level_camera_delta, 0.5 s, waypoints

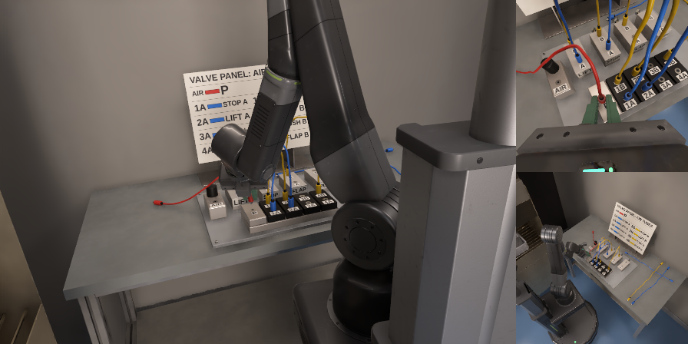R -51 420 867, 7 80 60, 99 0 -11, 13. Base. Camera 523, -3 38 92, 100 7 0

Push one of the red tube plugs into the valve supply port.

R501510506500500500487 B500500500
